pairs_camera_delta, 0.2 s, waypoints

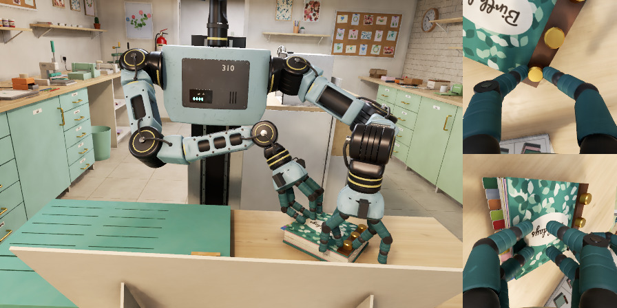R 189 144 764, 48 87 -10, 64 -43 -64, 14, tips 19 -15 131, 19 15 131, -19 15 131, -19 -15 131. L 246 189 647, -4 94 33, 96 12 -24, 14, tips 18 10 132, 19 -20 135, -19 -56 131, -19 56 131. Base. Camera 441, 4 -94 -33

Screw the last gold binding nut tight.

R: position x=-1 y=+10 z=+2 rotation rx=+0.2 ry=+0.1 rz=+0.5 grip=+14 thumb thumb_x=+0 thumb_y=-13 thumb_z=+4 index index_x=+0 index_y=+0 index_z=+0 middle middle_x=+0 middle_y=-1 middle_z=+0 ring ring_x=+0 ring_y=-21 ring_z=+3 | L: position x=-6 y=+1 z=+2 rotation rx=-0.6 ry=+14.2 rz=+5.2 grip=-14 thumb thumb_x=+0 thumb_y=-13 thumb_z=-6 index index_x=+0 index_y=+9 index_z=-2 middle middle_x=+0 middle_y=+0 middle_z=+0 ring ring_x=+0 ring_y=+1 ring_z=+0 | base forward=+0 left=+0 turn_left=+0.0
